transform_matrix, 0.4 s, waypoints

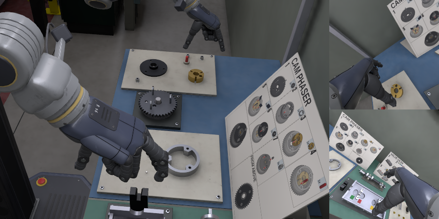R 419 -453 356, 0 0 -100, 100 0 0, 96, tips 15 -12 123, 24 105 124, 6 106 125, -10 40 66, -22 39 60. L 583 208 141, 1 -8 -100, -100 1 -1, 72, tips 15 12 123, 15 -105 124, 6 -44 75, -10 -40 67, -21 -39 59. Base. Camera 487 -793 802, -1 73 -69, 100 6 4
right matrix: 0.000 1.000 -0.003 0.419 1.000 0.000 0.002 -0.453 0.002 -0.003 -1.000 0.356; gripper: 0.096; thumb: 0.015 -0.012 0.123; index: 0.024 0.105 0.124; middle: 0.006 0.106 0.125; ring: -0.010 0.040 0.066; little: -0.022 0.039 0.060
left matrix: -0.013 -1.000 0.008 0.583 -0.997 0.013 -0.082 0.208 0.082 -0.009 -0.997 0.141; gripper: 0.072; thumb: 0.015 0.012 0.123; index: 0.015 -0.105 0.124; middle: 0.006 -0.044 0.075; ring: -0.010 -0.040 0.067; little: -0.021 -0.039 0.059
base: 0.000 0.000 0.000

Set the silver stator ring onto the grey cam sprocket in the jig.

right matrix: 0.000 1.000 -0.002 0.419 1.000 0.000 0.001 -0.453 0.001 -0.002 -1.000 0.355; index: 0.023 0.106 0.124; little: -0.021 0.038 0.060
left matrix: -0.048 -0.999 0.001 0.573 -0.999 0.048 -0.005 0.223 0.005 -0.001 -1.000 0.139; gripper: 0.071; index: 0.015 -0.106 0.124
